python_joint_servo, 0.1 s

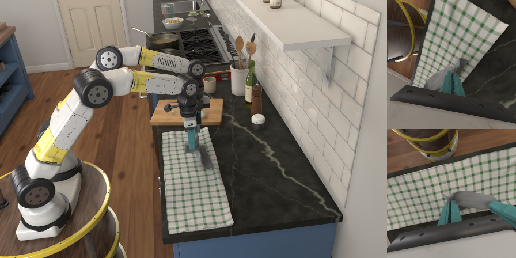R joints -26 40 -2 76 -8 67 27, 641 73 110, 1 0 -100, -1 100 0, 4. L joints 12 38 9 71 1 76 -79, 671 188 111, -9 -27 -96, 96 24 -16, 4. Camera 582 -1185 939, 5 86 -51, 99 -10 -7
right.servo_j([-0.459, 0.692, -0.040, 1.333, -0.140, 1.173, 0.477])
right.gripper.move(0.004)
left.servo_j([0.203, 0.672, 0.151, 1.248, 0.009, 1.324, -1.377])
left.gripper.move(0.004)

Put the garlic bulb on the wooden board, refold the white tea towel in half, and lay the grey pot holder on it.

right.servo_j([-0.465, 0.669, -0.039, 1.458, -0.139, 1.084, 0.495])
right.gripper.move(0.000)
left.servo_j([0.210, 0.678, 0.144, 1.318, 0.004, 1.310, -1.372])
left.gripper.move(0.000)
